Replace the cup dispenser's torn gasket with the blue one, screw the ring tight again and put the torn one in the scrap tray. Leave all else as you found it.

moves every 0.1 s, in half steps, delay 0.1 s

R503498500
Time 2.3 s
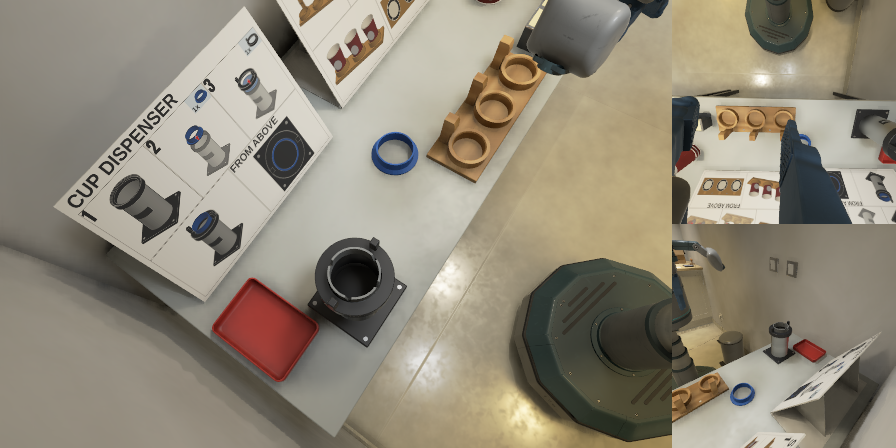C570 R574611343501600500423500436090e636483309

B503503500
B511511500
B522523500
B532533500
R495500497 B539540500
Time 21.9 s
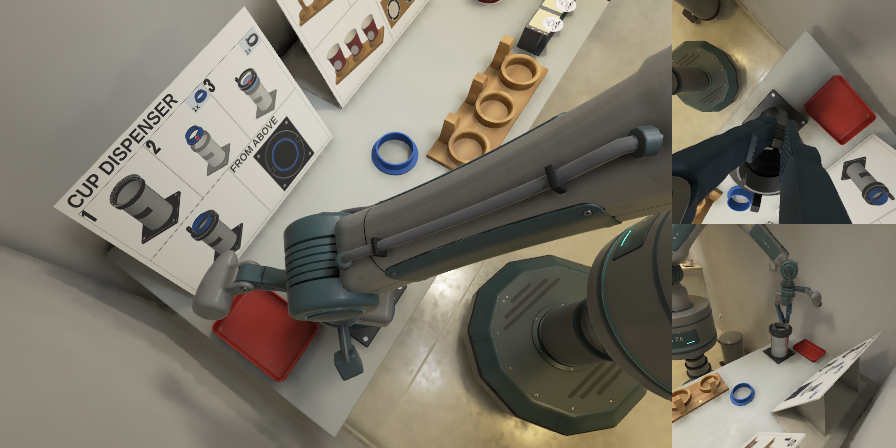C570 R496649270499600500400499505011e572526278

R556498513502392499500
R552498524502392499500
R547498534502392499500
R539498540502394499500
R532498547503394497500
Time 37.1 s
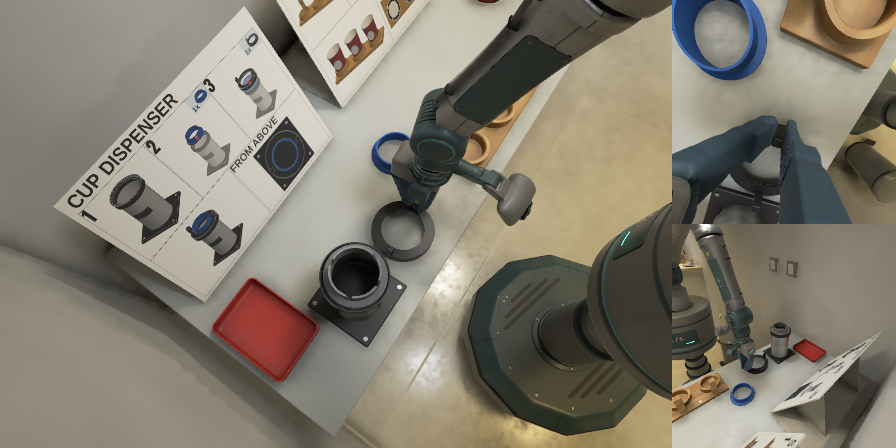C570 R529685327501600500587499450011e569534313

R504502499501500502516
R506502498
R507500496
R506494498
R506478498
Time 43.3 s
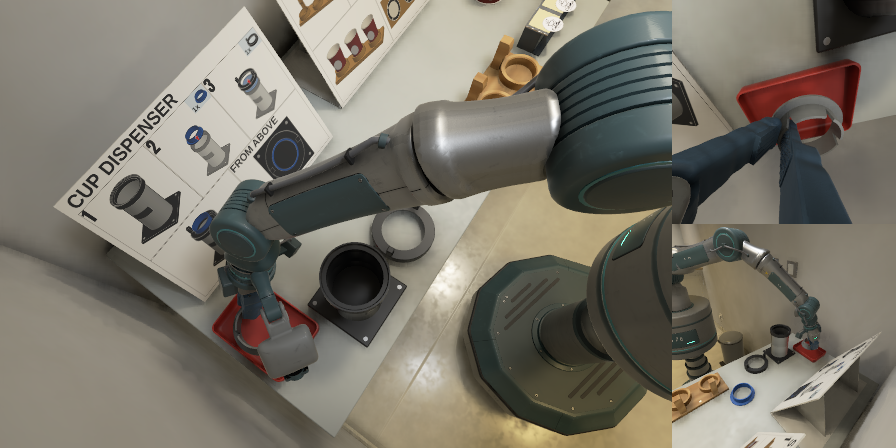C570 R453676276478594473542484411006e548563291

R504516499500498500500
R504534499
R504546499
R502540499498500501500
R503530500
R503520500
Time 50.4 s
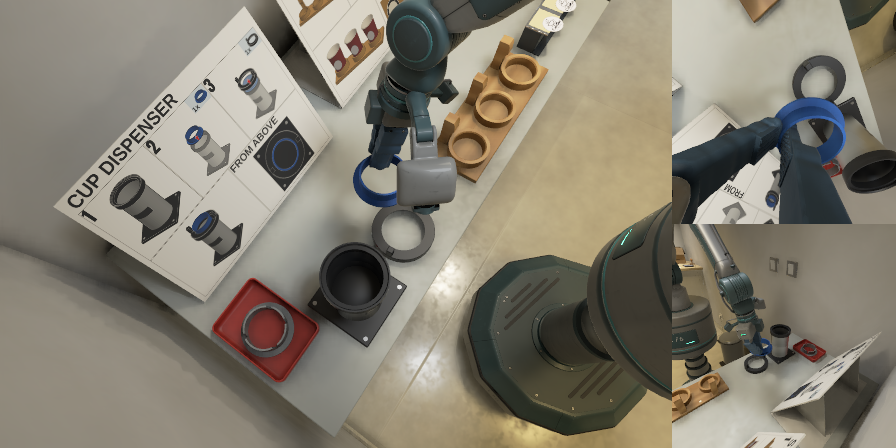C570 R508651330480597489505490401005e583521313

R476458379497536500500
R475462377498536501500
R477474383498534501500
R479488395498530501500
R487506425497522500500
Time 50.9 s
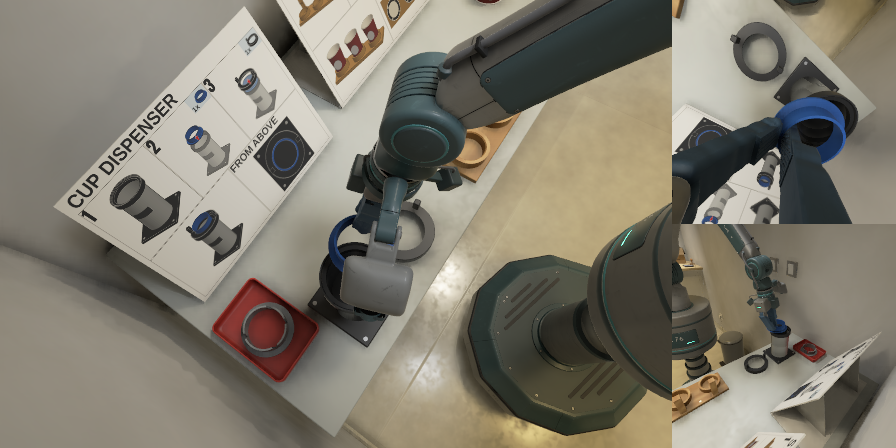C570 R501642300477597496475490404005e586514295

R495520463
R501520492
R503514500
hold
R504500499
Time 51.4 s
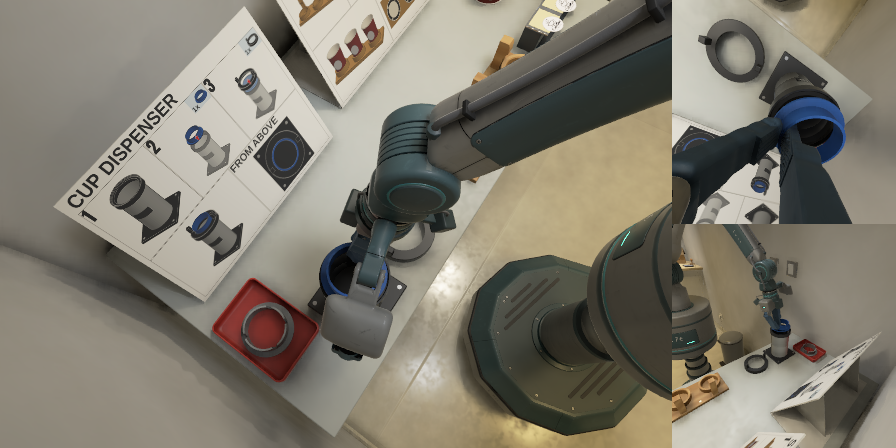C570 R500647292477597497468489406005e583516290

hold
R503498500
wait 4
R503502500
R503506503
R501508504
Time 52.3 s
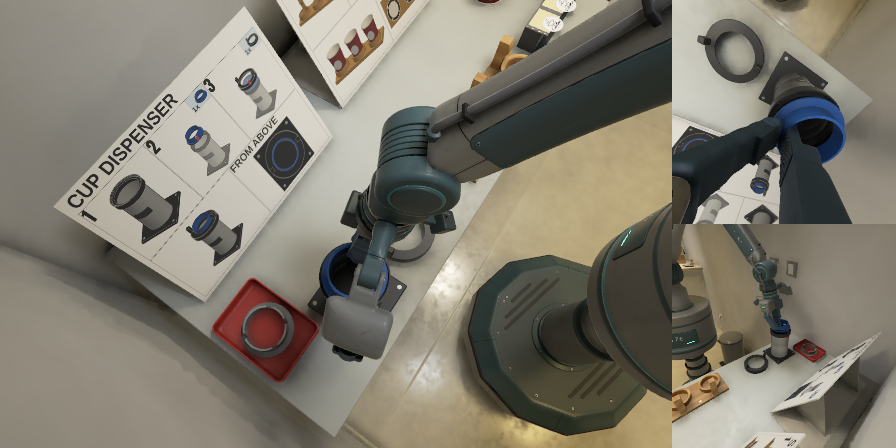C570 R500647292477597497468490406005e582517290

R501506502
R503506500
R503508500501500502500
R503508500
R502510499
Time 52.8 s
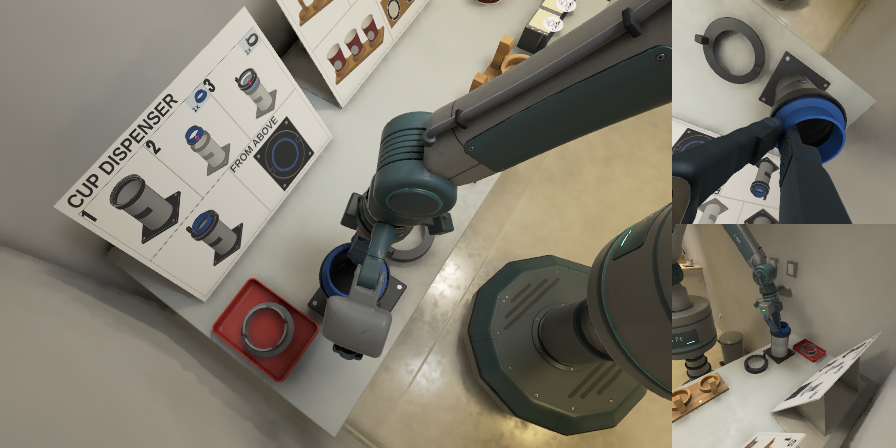C570 R500650293477597497468490406005e581518290

hold
R503496500
hold
hold
hold
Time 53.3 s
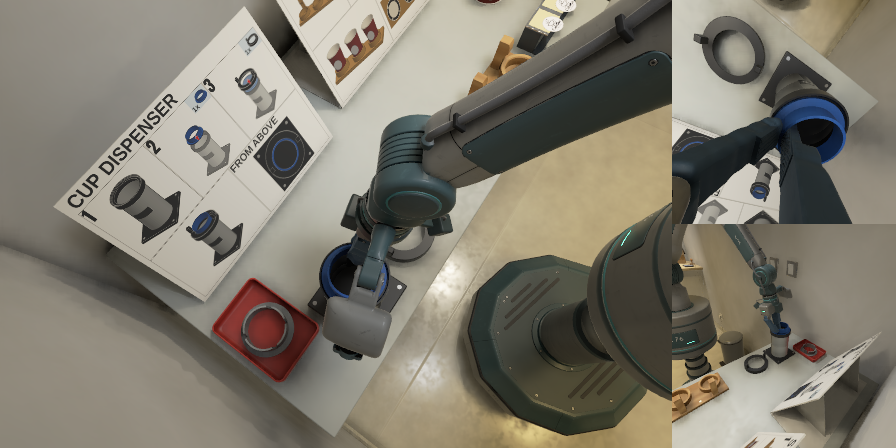C570 R500651293477597497468490406005e580518290

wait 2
R502496499500500500521
hold
R503498497
R503498497
hold
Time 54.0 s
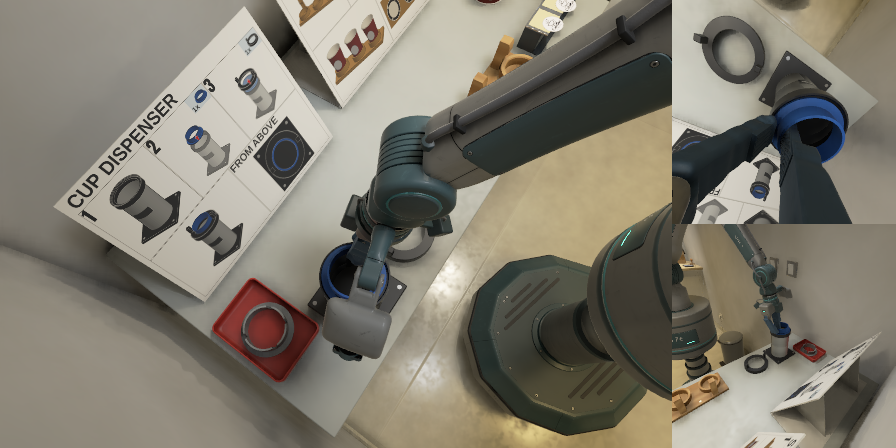C570 R500651293477597497468490406022e580518290

hold
R502496499
R500494494
R499490490
R499478490
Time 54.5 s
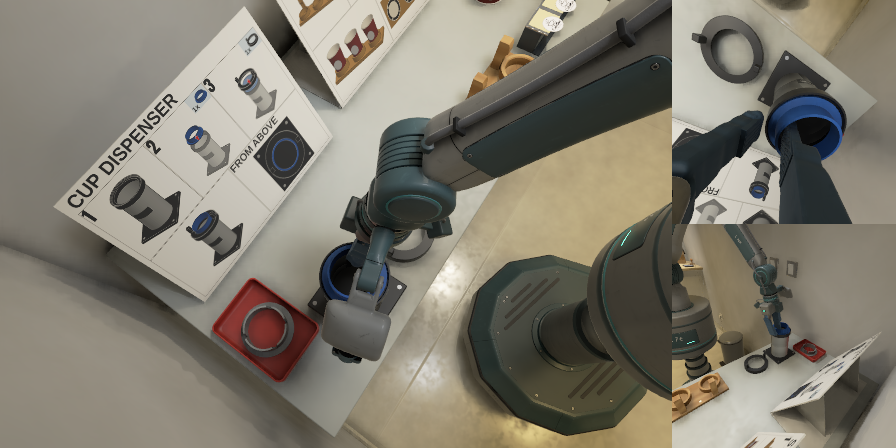C570 R499650292477597497468490406027e580518290

R507464499500496500500
R520452517500478497500
R537456537502458493500
R555490559504434489500
R566528572507420486500
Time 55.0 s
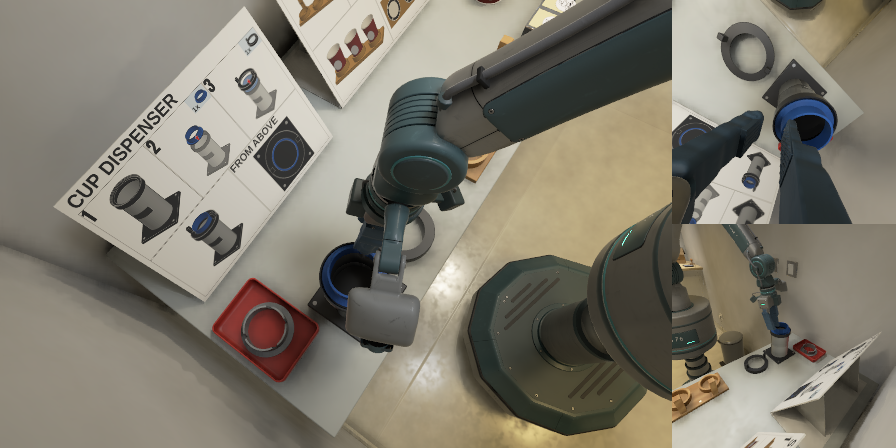C570 R504642296481598494487492401027e586514292

R569552578510412487500
R569558578511412488500
R570562577512416490500
R568568574514420491500
R561574572513424494500
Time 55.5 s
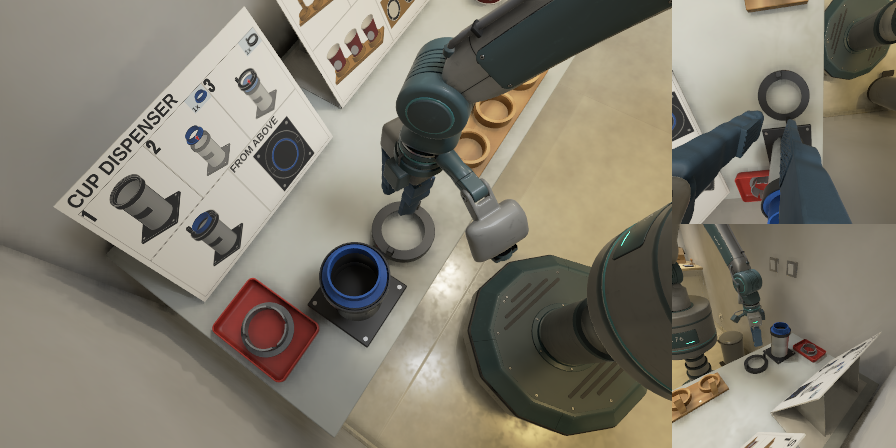C570 R520656315496600493558497419027e583517302

R552574561515434496500
R535562541510456497500
R520544520507476499500
R508524509
R505512503503496500500
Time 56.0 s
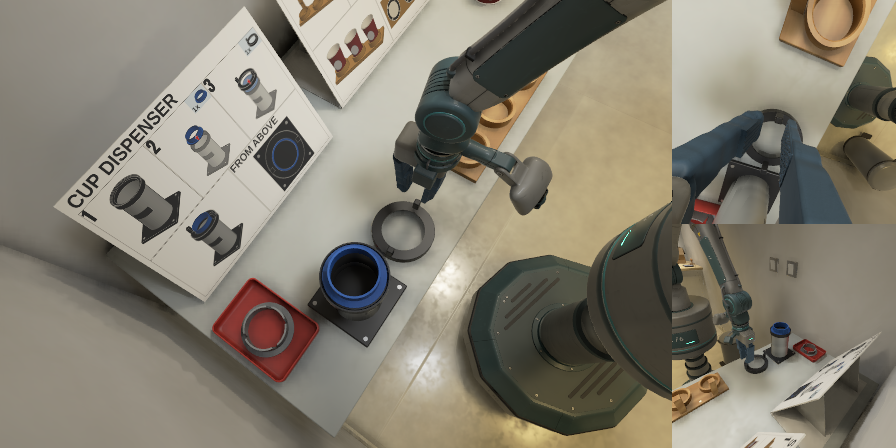C570 R529671326500600499586500450027e577525310

R504502502
R503500500
hold
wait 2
R509512498500502500511
R513528497
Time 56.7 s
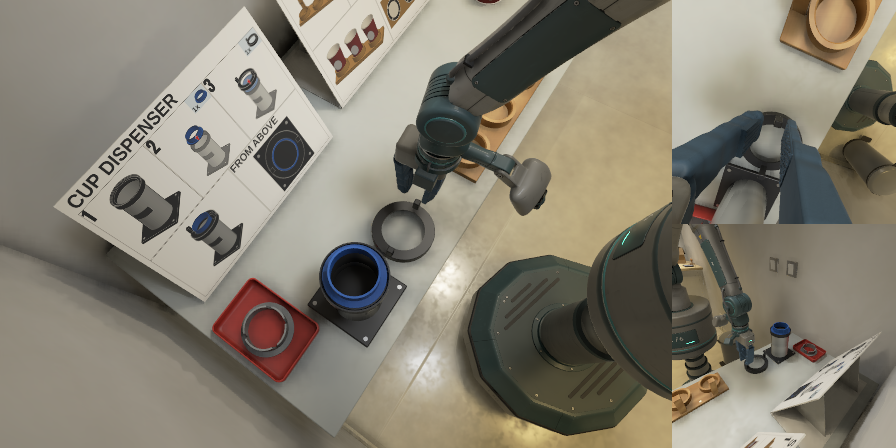C570 R530672327500600500587500450027e576526310

R510544497
R503548500
R495540504
R494526505
R495512504
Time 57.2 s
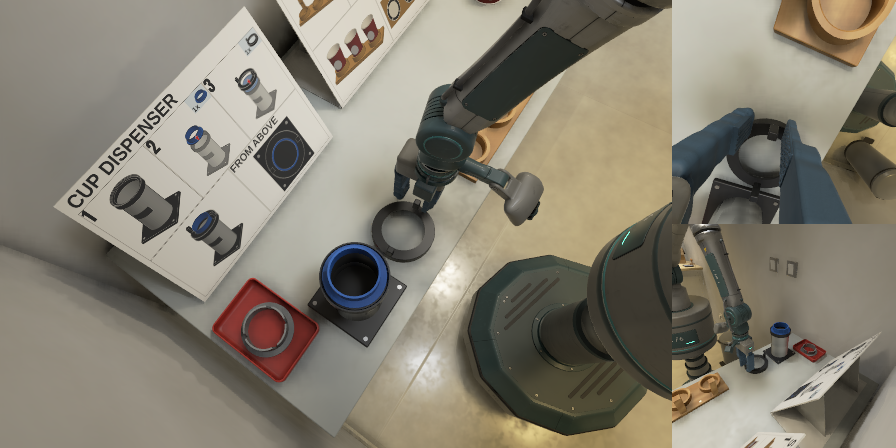C570 R531683327500600500586500450038e570532313

hold
hold
hold
R502496499500500500462
hold
hold
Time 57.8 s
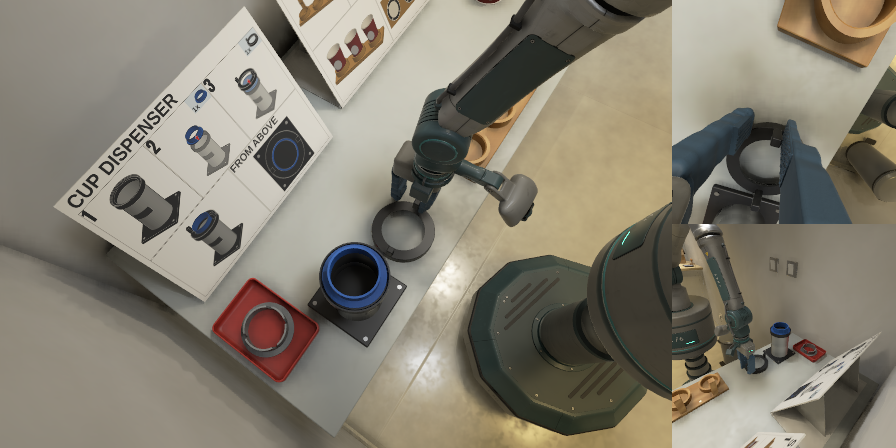C570 R530684327500600500586500450038e569534313

R503498500
hold
hold
R503486500
R503464500
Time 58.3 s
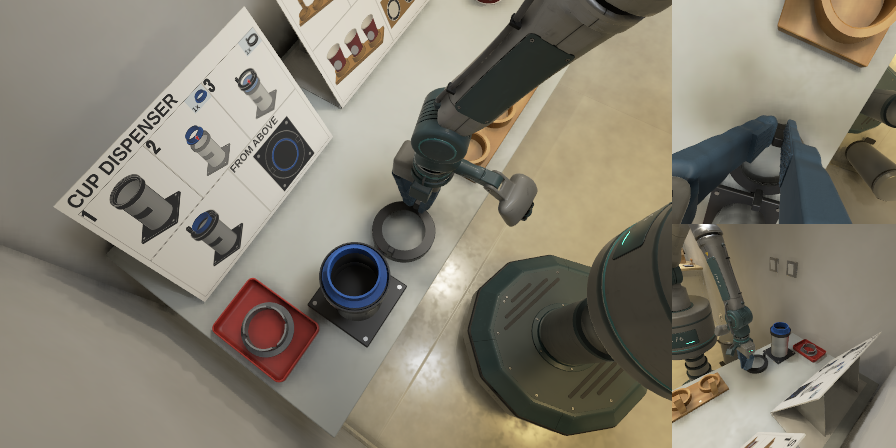C570 R530684327500600500586500450011e569534313

R502432499
R502400499
R503378500
R503368500
R499368493
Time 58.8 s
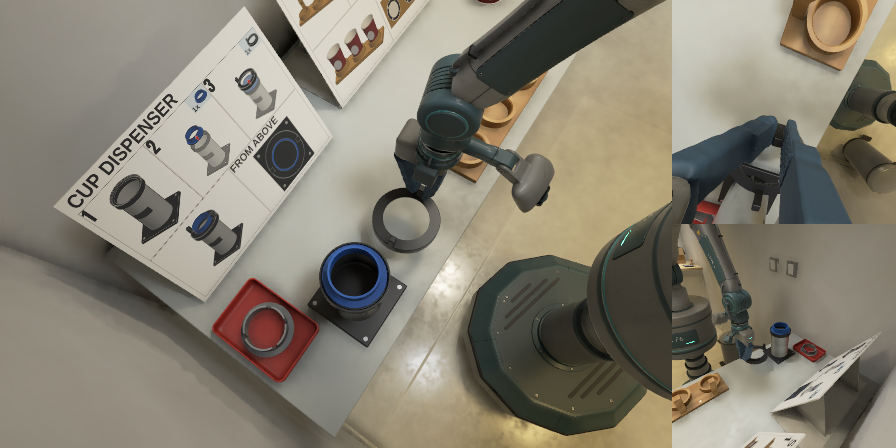C570 R530666327500600500586500450011e580522309

R490372482500502500500
R472390458500504500500
R452416431500506500500
R436446405499506498500
R427468394497508500500
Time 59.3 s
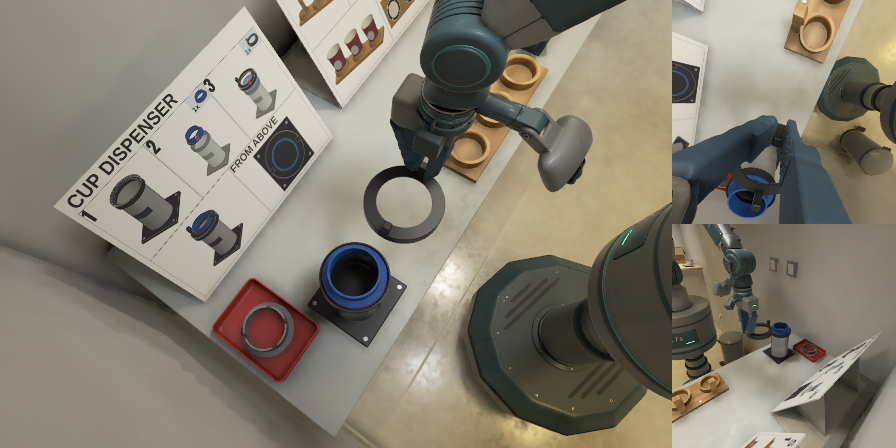C570 R524638319500600501585501447011e594510300

R432492401498508501500
R445516416498506501500
R462530443
R482534473
R496526493
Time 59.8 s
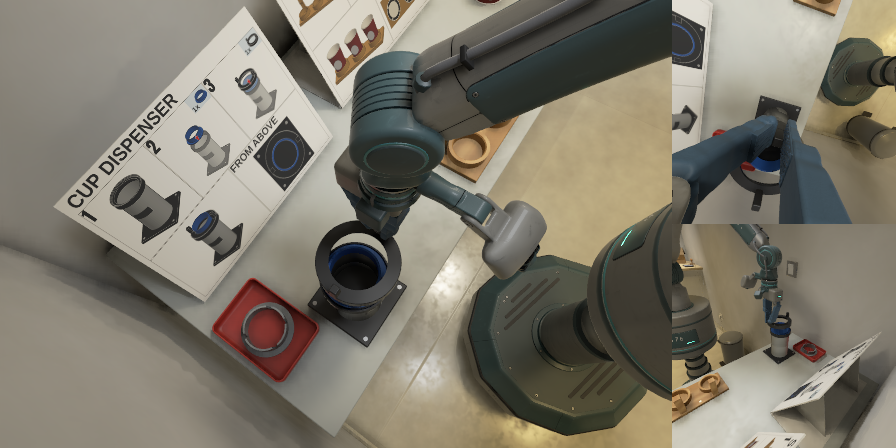C570 R509637297501600501582500443011e585515291

R503516500
hold
hold
R502498499
hold
hold
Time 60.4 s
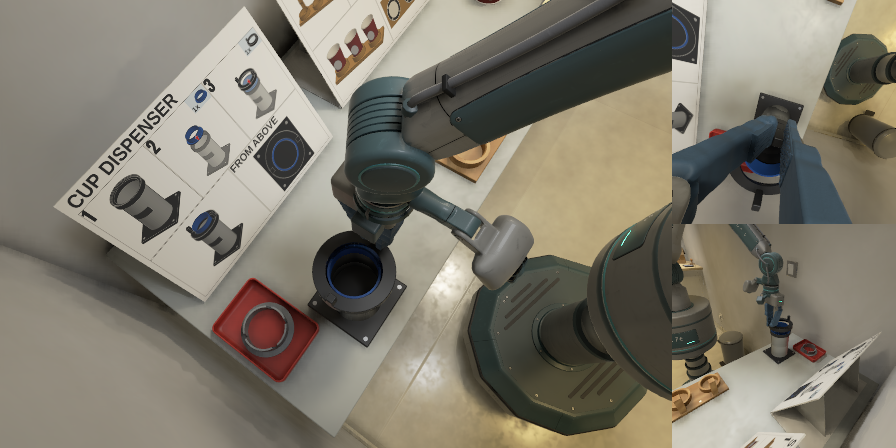C570 R508642296500600500582500443011e582517291

hold
R503500500
R503504500
R504508499
R504508499
R504508499
R503508500
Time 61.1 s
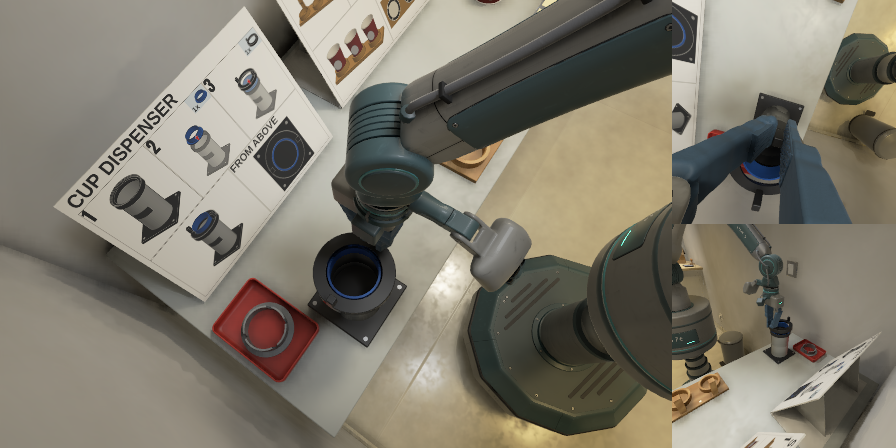C570 R508643296500600500582500443011e581517291

R503510500
R503510500
R503508500
R502508499
R504508499
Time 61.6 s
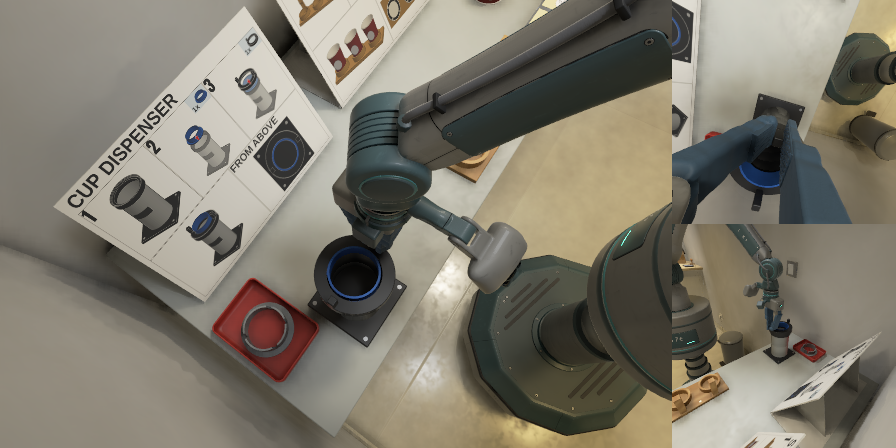C570 R508646297500600500582500443011e580519291

R504508499
R503506500
R503504500500500503500
hold
R503498500500500500500
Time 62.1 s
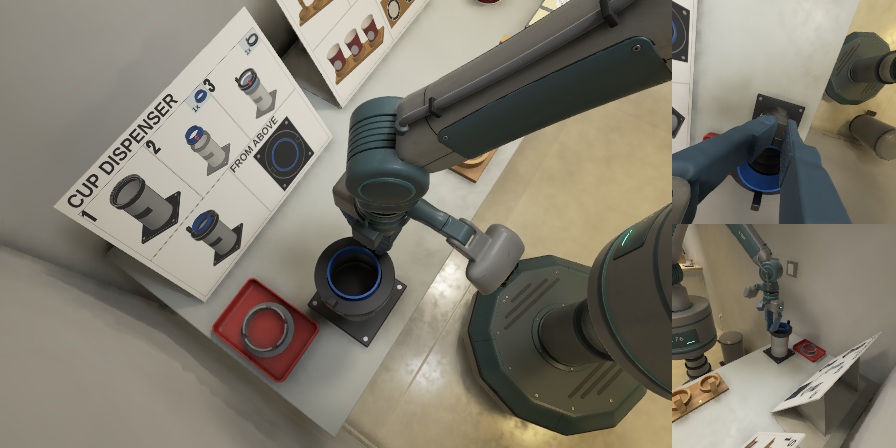C570 R508648296500600500582499443011e579519291

hold
hold
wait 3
R503498500503500500500
R504498499506502498500
R507498496506512498500
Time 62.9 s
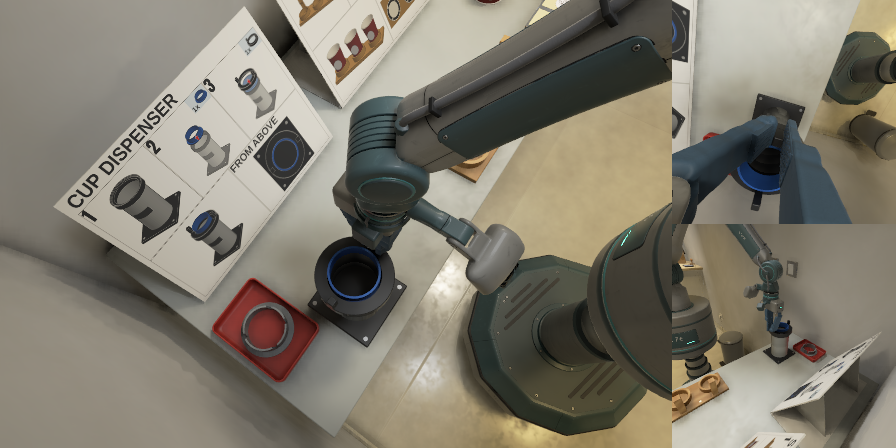C570 R508648296501600500582499443011e579519291

R512498490504524499500
R517498483501540502500
R521498475500556503500
R520498462498576504500
R520498452497594505500
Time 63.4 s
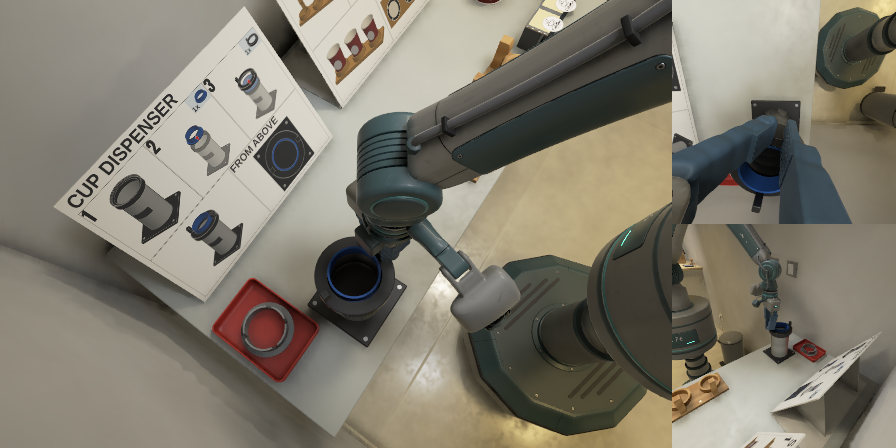C570 R511648293501600501558500418011e580518289

R512498446497602505500
R502498443497606503500
R492498444498606501500
R482498447498606501500
R472498451498606501500
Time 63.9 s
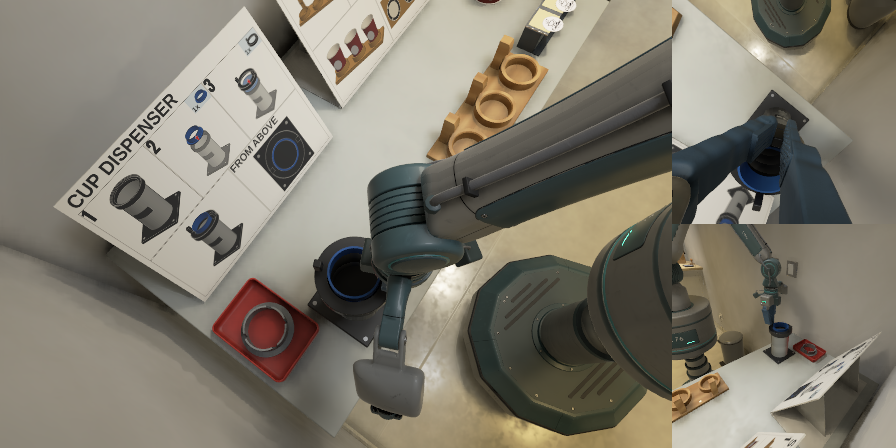C570 R512648279500600500470501405011e581517283

R464498457498606501500
R456498466498606501500
R451496476498606501500
R448496489498608501500
R448496497500606503500
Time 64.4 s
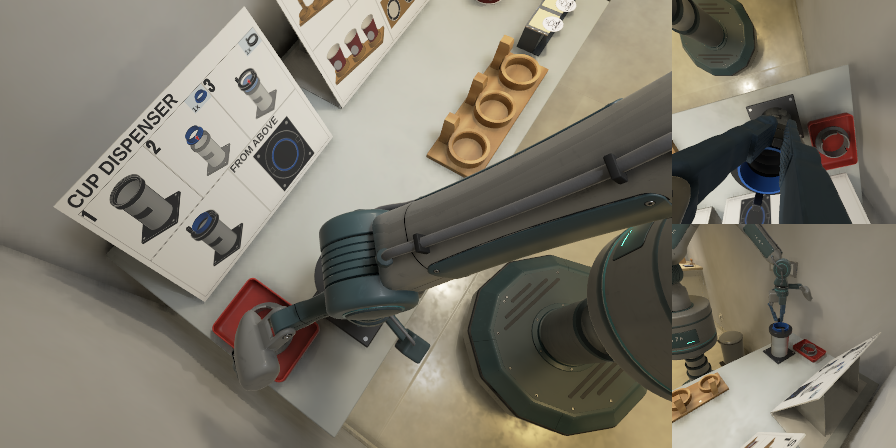C570 R501648270501600500405501470011e576522279

R450496508500604503500
R453496516500600503500
R464496520498580501500
R477496517498558501500
R491496511500530503500
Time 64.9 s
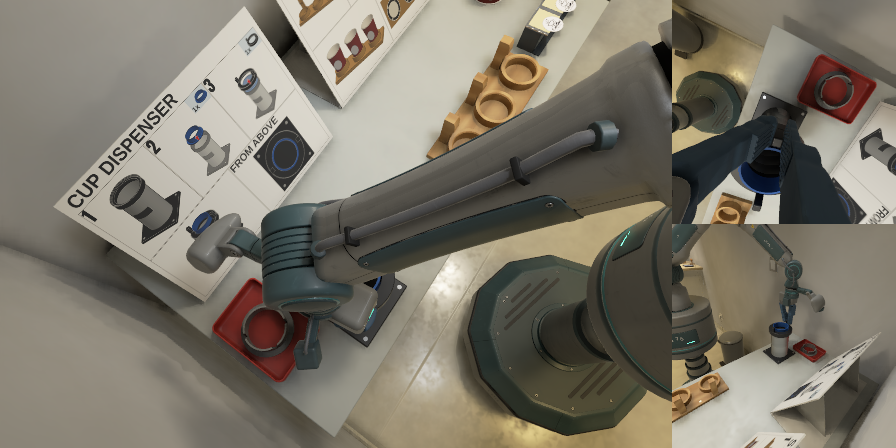C570 R489648273500600500413500550011e569529280

hold
hold
hold
R501496502500500500527
R500496503
R500494503
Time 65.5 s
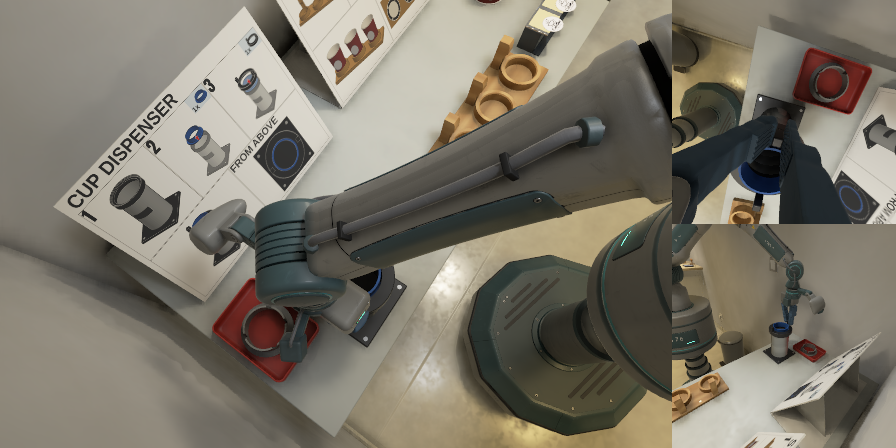C570 R488648274500600500418500558015e568530280

R501490502
R503472500
R506456500500492500500
R515450508500460500500
R523458518500422500500
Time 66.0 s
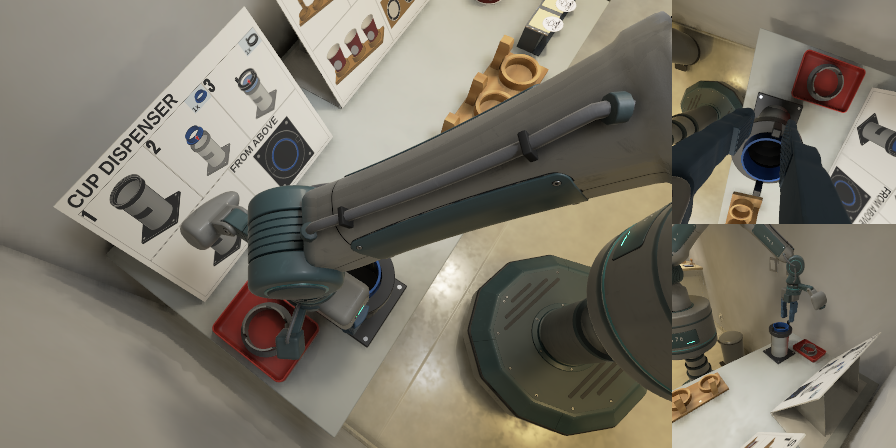C570 R488643274500600500416500554038e569528280

R529472525500396500500
R532484525500386500500
R533492527500382500500
R533492527500380500500
R533494527502380499500
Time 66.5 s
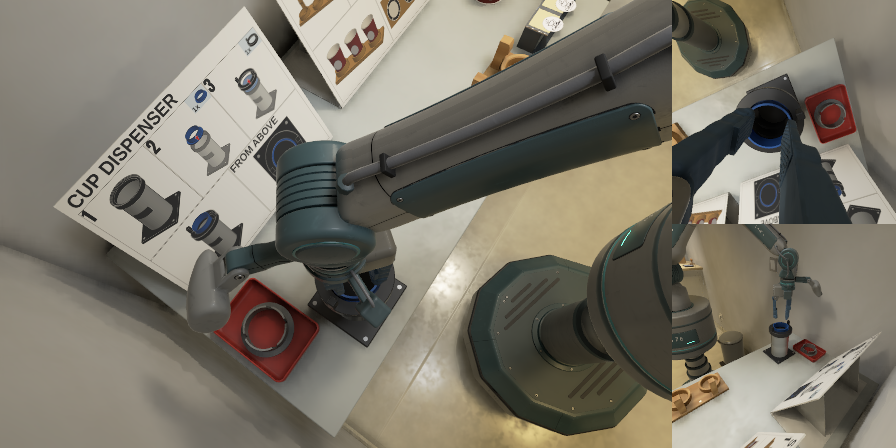C570 R495638281500600500407500464038e576522283

R532496525502380499500
R532498525500380500500
R533500530500382500500
R533500530502382499500
R533502527502380499500
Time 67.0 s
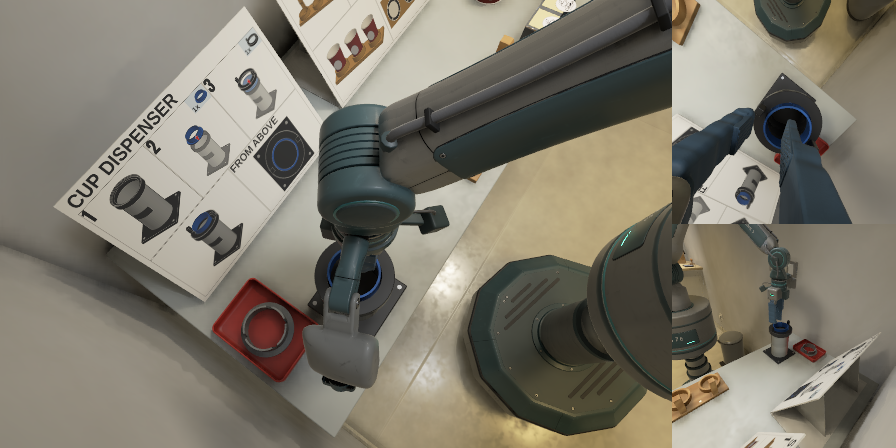C570 R503638288499600500486500401038e581518287

R532504525502380499500
R532510525502384499500
R527526522502402499500
R518540519502424499500
R504544517502456499500
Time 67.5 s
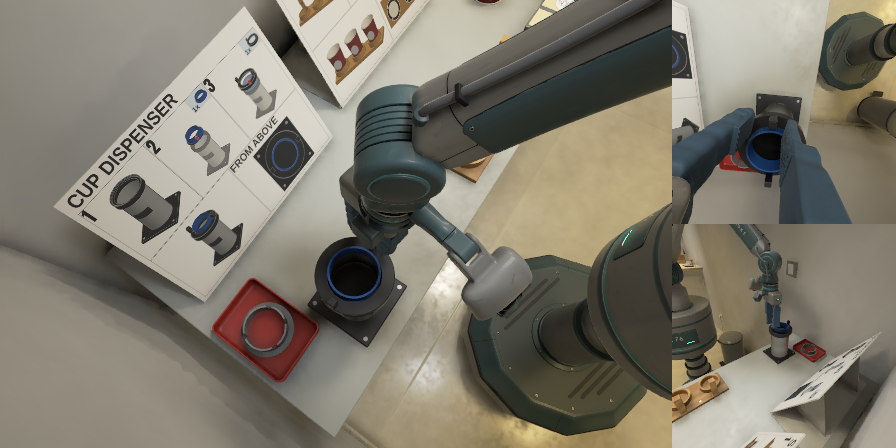C570 R509642294499600500574500432038e583516290

R492536515
R491520508
hold
hold
hold
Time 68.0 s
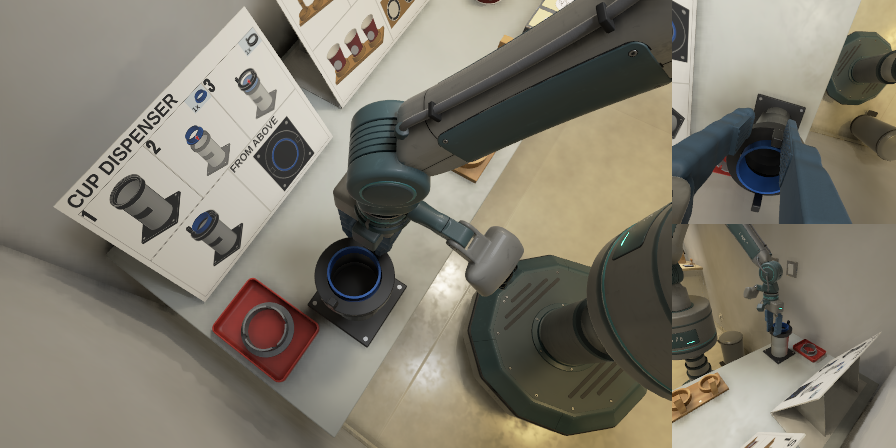C570 R508649296500600500582500443038e579519291

hold
R507498496500510500462
R512498493500524500500
R517496483498542501500
R521496475498558501500
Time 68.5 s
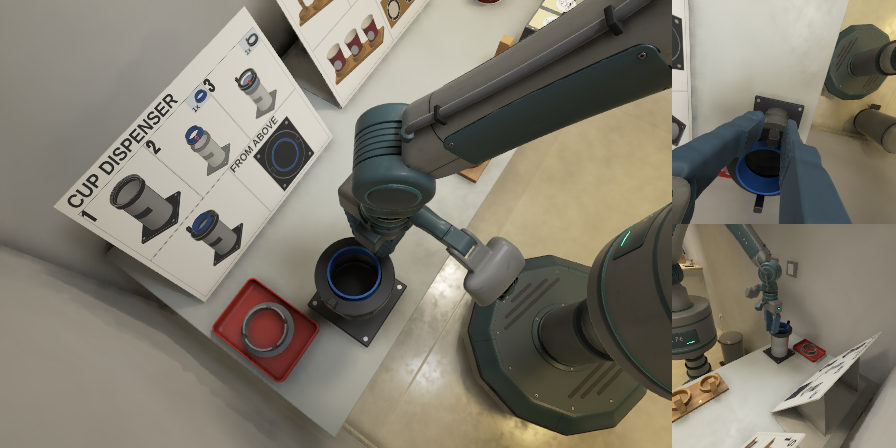C570 R509649295500600500575500434015e579519291

R520496462500578500500
R520496452500594500500
R510496444498604501500
R501496442498606501500
R491496442498606501500
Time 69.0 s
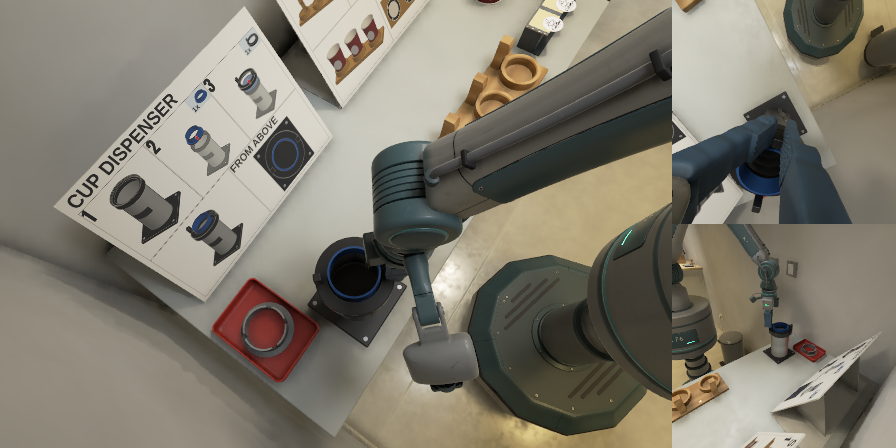C570 R513649285500600500507500400011e581517286

R480496446498606501500
R470496452498606501500
R462496458498606501500
R456496466500606503500
R451496476500606503500
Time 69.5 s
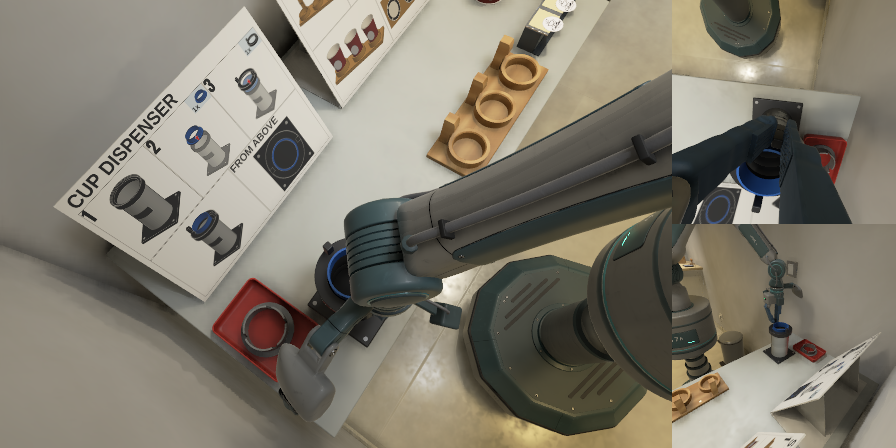C570 R507649273501600500423501437011e578520280

R447496487500606503500
R445494497500606503500
R447494508500604503500
R453494516500600503500
R466494518500580503500
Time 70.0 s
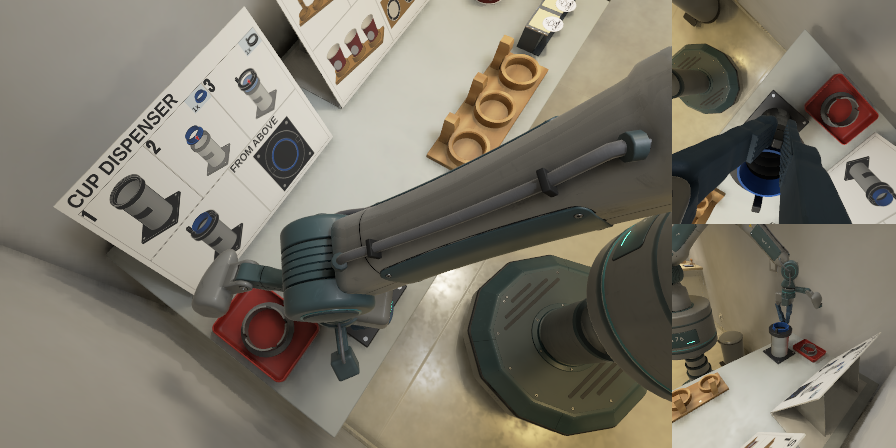C570 R493649271501600500403500525011e571527279

R477494517498556501500
R491494511498530501500
R498494504
hold
hold
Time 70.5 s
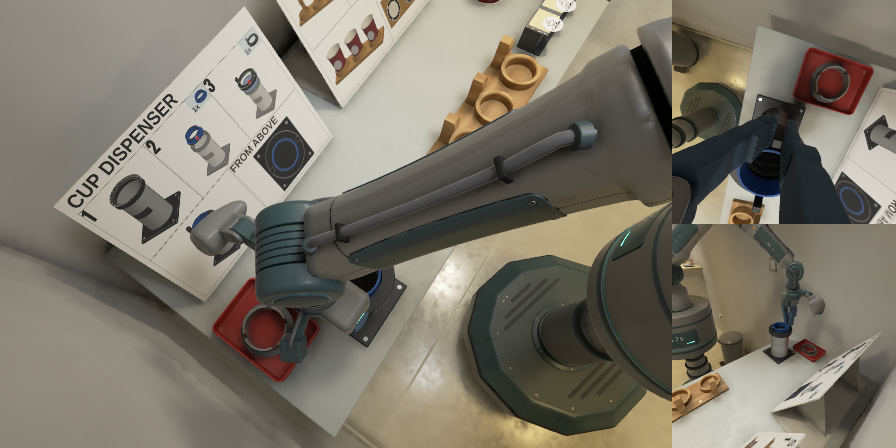C570 R488649274500600500418500558011e567531280

R501494502498500501527
R500494503
R500492503
R501490502500498500500
R503474500
R506458500500494500500
